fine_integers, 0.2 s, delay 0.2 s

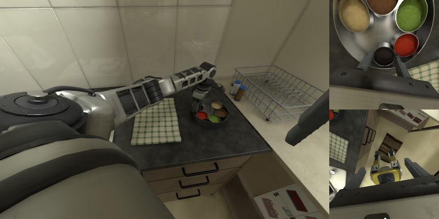R 276 -49 1238, 0 0 -100, 0 -100 0, 110. L 584 296 910, 0 0 -100, -99 -17 0, 59. Base. Head 46 43. Camera 98 59 1363, 51 52 -68, 72 -70 0
27608,-4878,123808,-31416,2,1,11000,58352,29570,90956,23993,-20273,49,5852,0,0,0,7997,7519

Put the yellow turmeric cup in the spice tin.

27602,-4882,123810,-31415,2,0,11000,58354,29598,90947,24003,-20266,-29,6905,2,-2,0,7991,7525
